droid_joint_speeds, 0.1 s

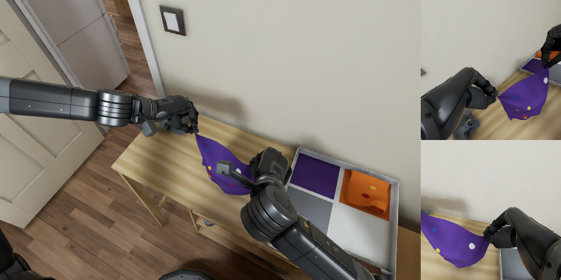R joints 69 35 -56 126 34 -90 88, 484 -63 1087, 29 39 -88, 95 -19 23, 0, tips 14 40 125, 23 49 125, 7 51 126, -10 43 56, -22 42 51. L joints -30 143 30 117 71 -15 80, 497 127 1121, 17 -29 -94, -92 29 -25, 0, tips 12 -40 125, 24 -48 125, 6 -48 125, -10 -43 56, -22 -42 51. Torso joints 312. Base. Camera 182 -123 1613, 50 31 -81, 47 -88 -5

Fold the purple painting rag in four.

[0.26, 0.04, -0.08, -0.02, 0.18, -0.13, -0.43, 1.00, 0.000, 0.000, 0.000, 0.000, 0.000, 0.000, 0.000, 0.000, 0.000, 0.000, 0.000, 0.000, 0.000, 0.000, 0.000, -0.42, -0.22, 0.68, 0.26, -0.62, -1.07, 0.84, 1.00, 0.000, 0.000, 0.000, 0.000, 0.000, 0.000, 0.000, 0.000, 0.000, 0.000, 0.000, 0.000, 0.000, 0.000, 0.000, 0.001, 0.000, 0.000, 0.00]
